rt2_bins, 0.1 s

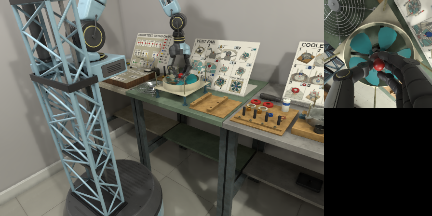R 450 -244 928, -1 0 -100, 68 -73 -1, 25, tips 0 -23 175, 30 9 174, 0 25 178, -30 9 174. Camera -541 -923 1322, 68 58 -45, 61 -79 -8

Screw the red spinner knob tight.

0 128 128 128 128 128 94 239 128 128 128 128 128 128 128 128 128 128 128 128
